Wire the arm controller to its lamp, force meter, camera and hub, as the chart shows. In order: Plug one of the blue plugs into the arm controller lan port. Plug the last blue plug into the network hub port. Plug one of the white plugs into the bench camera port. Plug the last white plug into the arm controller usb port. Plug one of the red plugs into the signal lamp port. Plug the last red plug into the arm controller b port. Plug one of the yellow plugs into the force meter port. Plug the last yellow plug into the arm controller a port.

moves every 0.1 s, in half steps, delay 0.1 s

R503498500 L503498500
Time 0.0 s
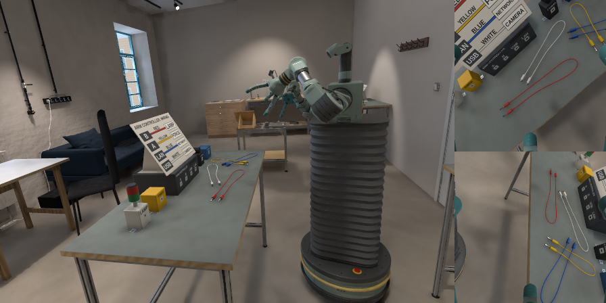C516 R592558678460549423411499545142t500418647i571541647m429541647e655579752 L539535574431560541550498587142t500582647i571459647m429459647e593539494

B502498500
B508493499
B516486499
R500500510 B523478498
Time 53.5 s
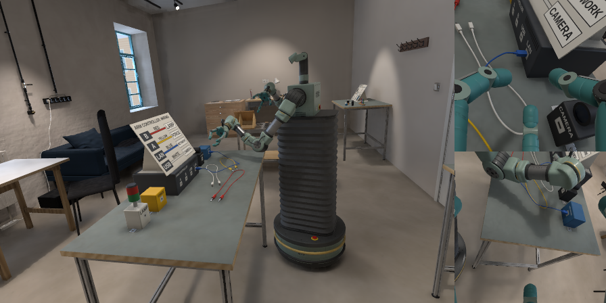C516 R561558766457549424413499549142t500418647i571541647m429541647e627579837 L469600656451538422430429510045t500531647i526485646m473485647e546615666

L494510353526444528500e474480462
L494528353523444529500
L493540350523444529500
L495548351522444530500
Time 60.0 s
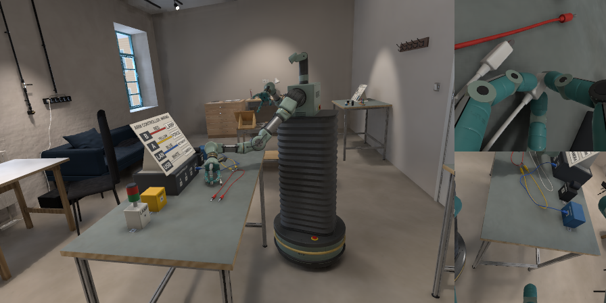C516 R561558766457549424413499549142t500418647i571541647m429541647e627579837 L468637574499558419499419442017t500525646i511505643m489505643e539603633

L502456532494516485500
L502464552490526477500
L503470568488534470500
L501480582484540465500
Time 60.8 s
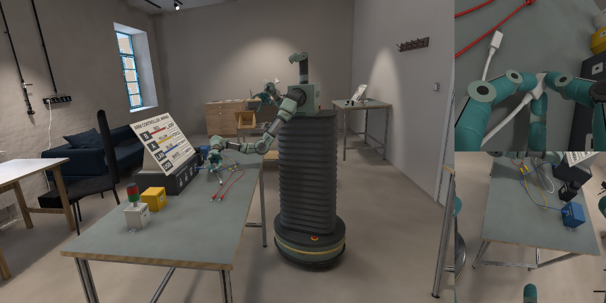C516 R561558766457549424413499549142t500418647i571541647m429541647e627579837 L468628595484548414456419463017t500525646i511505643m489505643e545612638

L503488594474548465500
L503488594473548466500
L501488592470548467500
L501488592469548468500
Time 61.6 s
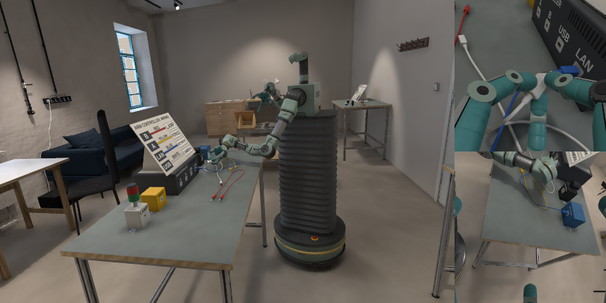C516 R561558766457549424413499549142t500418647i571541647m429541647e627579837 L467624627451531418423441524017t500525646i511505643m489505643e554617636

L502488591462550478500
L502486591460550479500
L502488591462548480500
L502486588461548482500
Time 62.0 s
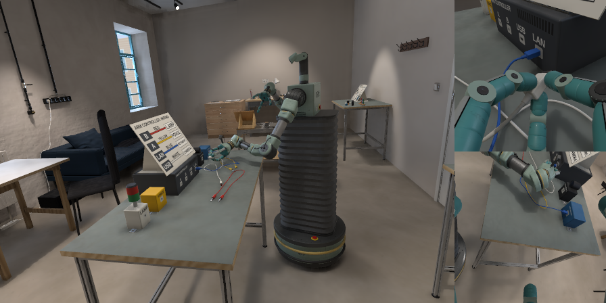C516 R561558766457549424413499549142t500418647i571541647m429541647e627579837 L467623642433521429428460557017t500525646i511505643m489505643e554617633

L502488588460548484500
L498494580460546486500
L493504573463544489500
L484514559466540491500
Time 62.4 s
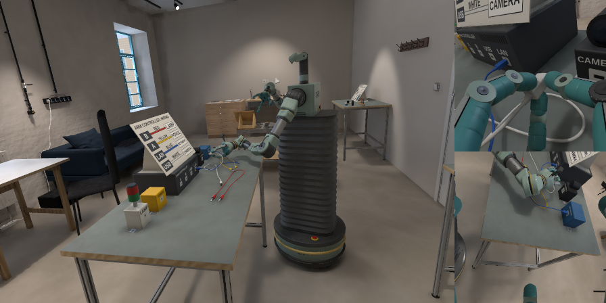C516 R561558766457549424413499549142t500418647i571541647m429541647e627579837 L466621657417513446444482581017t500525646i511505643m489505643e552613629

L478526544469536494500
L472534526475528496500
L472538513481522495500
L478530506487516497500
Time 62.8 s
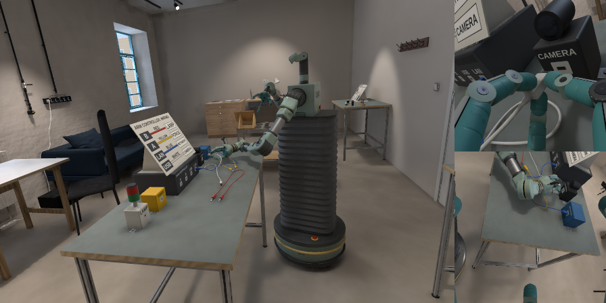C516 R561558766457549424413499549142t500418647i571541647m429541647e627579837 L462626665408508461461499592017t500525646i511505643m489505643e547608626

L485522503491512498500
L492510501
hold
hold
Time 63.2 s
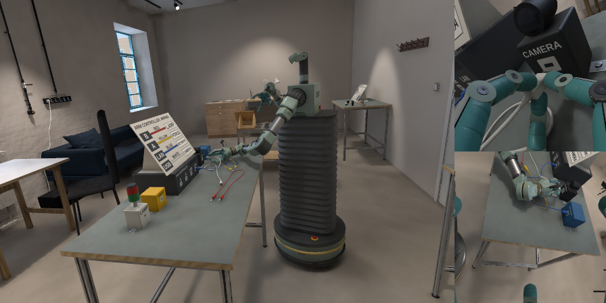C516 R561558766457549424413499549142t500418647i571541647m429541647e627579837 L459630666406507466466504594017t500525646i511505643m489505643e546606625

L503498500
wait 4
L501498498
hold
hold
hold
L496498499500494500500
L490500500498486499500
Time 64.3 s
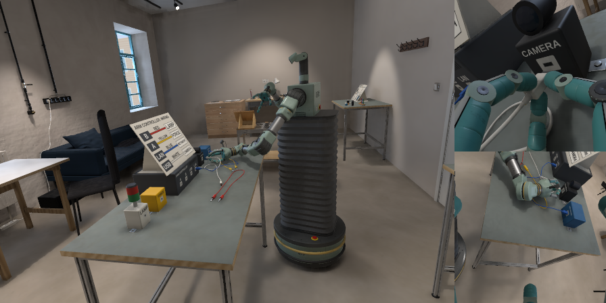C516 R561558766457549424413499549142t500418647i571541647m429541647e627579837 L459630666406507466467504594017t500525646i511505643m489505643e545606625

L483502499497478500500
L479504501497476500500
L476502501497482500500
L478500503500490500500
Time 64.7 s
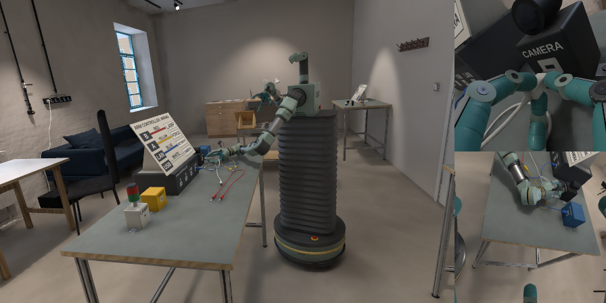C516 R561558766457549424413499549142t500418647i571541647m429541647e627579837 L456631666410506456456505590017t500525646i511505643m489505643e544609632

L482496501
L486496502
Lt500491499
L494498501500500500500t500483498m524503485
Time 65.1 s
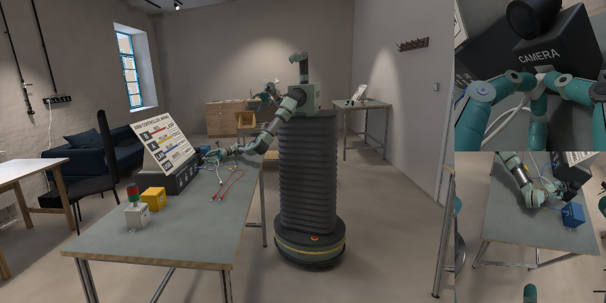C516 R562558766457549424413499549142t500418647i571541647m429541647e627579837 L453631666412506453453505588016t500525646i510505643m489505643e543609636

Lt500483498
L494498498t500480495m525504484
Lt500478491i473508480m527506483
Lt500479488i477508484m527507482
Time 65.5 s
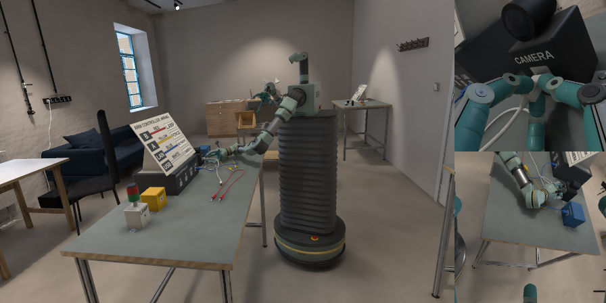C516 R562558766457549424413499549142t500418647i571541647m429541647e627579837 L453631667412506454454505589010t500517648i509500644m487501644e542609637

L495496491
L492496491
L486496492
L479496494
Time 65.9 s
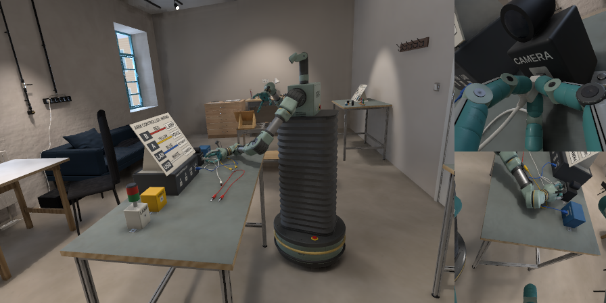C516 R562558766457549424413499549142t500418647i571541647m429541647e627579837 L453631667412506454454505589008t500514646i509498644m488499644e542609637

L475496496
L474496495
L478496493
hold
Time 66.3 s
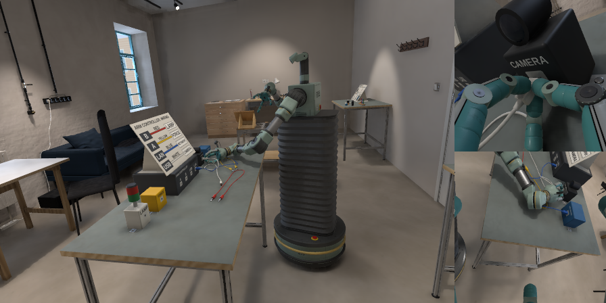C516 R562558766457549424413499549142t500418647i571541647m429541647e627579837 L451631668412506454454506589005t500510643i509498644m488499644e541608639

L483496489
hold
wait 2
L497496485
L504494482
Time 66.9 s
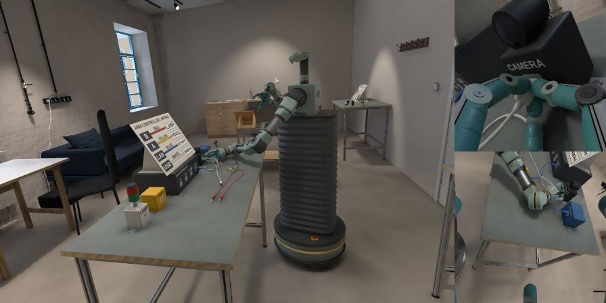C516 R562558766457549424413499549142t500418647i571541647m429541647e627579837 L450631669412506454454505589005t500510643i509498644m488499644e541608640

hold
L502494484
hold
hold
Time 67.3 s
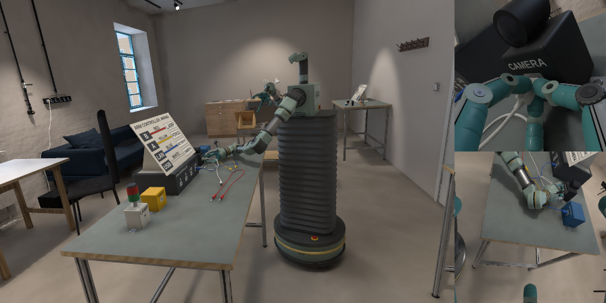C516 R561558766457549424413499549142t500418647i571541647m429541647e627579837 L451631668411507454454505589006t500511644i510499644m488500644e541608639

L498496486t500505501i481508488m520507487
L497496488t500501501i493502497m507502497
Lt500499500i500499500m500499500
Lt500499499i502497500m499497500
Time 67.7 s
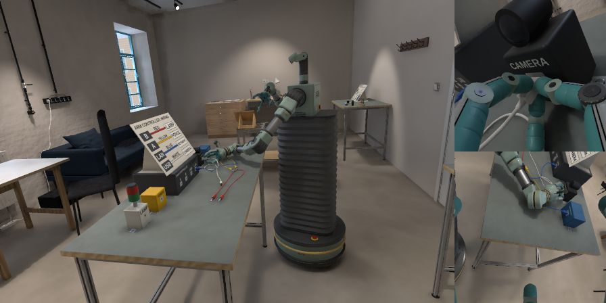C516 R562558766457549424413499549142t500418647i571541647m429541647e627579837 L451631668412506454454505589009t500515644i510501644m487502644e541608638

Lt500501499i503496500m498496500
L496496489t500503500i503496500m497496500
hold
hold
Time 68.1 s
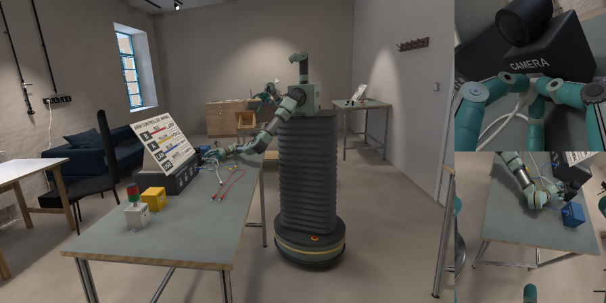C516 R562558766457549424413499549142t500418647i571541647m429541647e627579837 L451631668412506454454505589013t500515644i513497644m485500644e541608639

L502496491t500511501i510493501m490490501
L505496491t500518503i512491502m485486502
L511494493t500521503i511491502m484484502
L517494498t500522504i506494501m485485501
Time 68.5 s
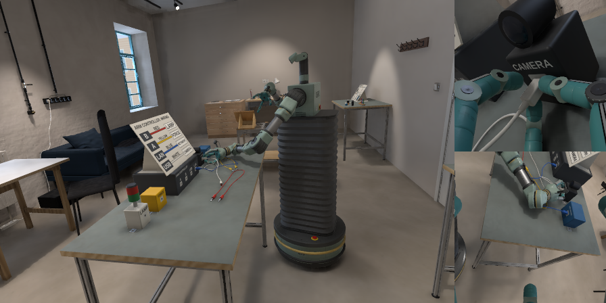C516 R562558766457549424413499549142t500418647i571541647m429541647e627579837 L451630667412506453453505588026t500520643i520491645m481493645e541608638

L525494504t500521504m487488501
L531492512502500501500t500519503i501498500
L536486516506498502500t500516503i501499500
L538478517512496504500t500511502m495499500
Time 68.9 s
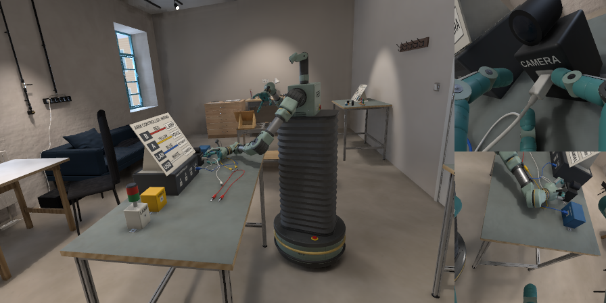C516 R561558766457549424413499549142t500418647i571541647m429541647e627579837 L454629667412506453453506588052t500536646i526486646m470479646e543609637

L537464514523492506500t500504501m498501500
L534452509534488509500t500490500m505505500
L530444503543484511500t500486499m508507500
L527440498549482513500t500487499
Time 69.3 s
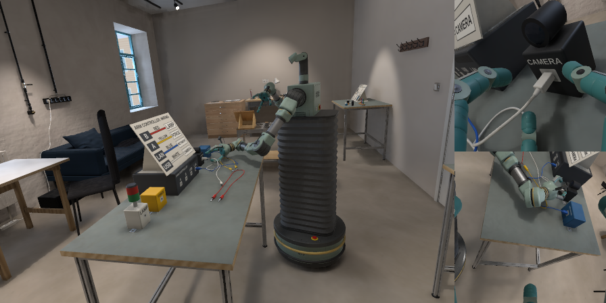C516 R561558766457549424413499549142t500418647i571541647m429541647e627579837 L460625670413510451450495587060t500544648i526485646m466479646e546612637

L538442494547482511500
L551450490541484509500
L567462486529488508500
L572474483519492505500
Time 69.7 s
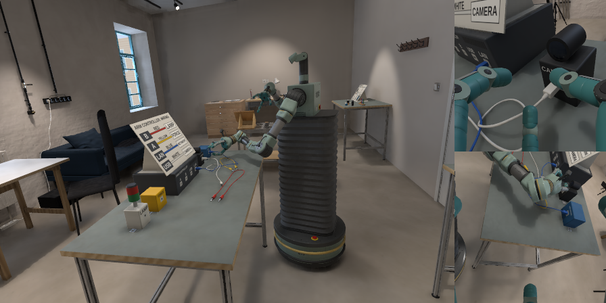C516 R561558766457549424413499549142t500418647i571541647m429541647e627579837 L466616669418519446443469576046t500531647i526485646m473484646e550616641

L565486485510496503500
L551492487
L531496493
L515498497
